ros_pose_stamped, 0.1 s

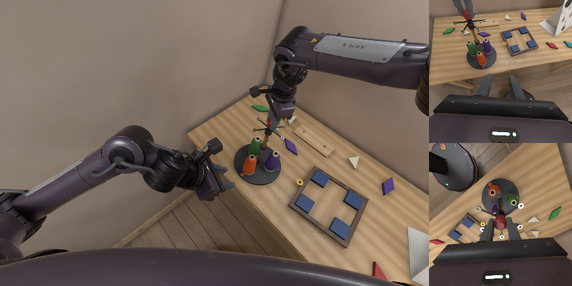R 598 -156 298, 0 0 -100, 97 25 0, 27. L 359 -6 332, 32 -58 -75, -88 -48 0, 37. Base. Camera 127 7 831, 57 5 -82, 8 -100 0
right_pose: {position: {x: 0.5979, y: -0.1560, z: 0.2975}, orientation: {x: -0.611, y: -0.792, z: -0.001, w: 0.002}}
right_gripper: {position: 0.0269}
left_pose: {position: {x: 0.3588, y: -0.0064, z: 0.3321}, orientation: {x: 0.804, y: -0.479, z: 0.303, w: 0.179}}
left_gripper: {position: 0.0375}
base: {forward: 0.0000, left: 0.0000, turn_left: 0.000}

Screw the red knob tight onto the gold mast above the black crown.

right_pose: {position: {x: 0.5980, y: -0.1554, z: 0.2921}, orientation: {x: -0.687, y: -0.727, z: 0.000, w: 0.002}}
right_gripper: {position: 0.0004}
left_pose: {position: {x: 0.3586, y: -0.0063, z: 0.3321}, orientation: {x: 0.804, y: -0.479, z: 0.303, w: 0.179}}
base: {forward: -0.0001, left: 0.0000, turn_left: 0.000}
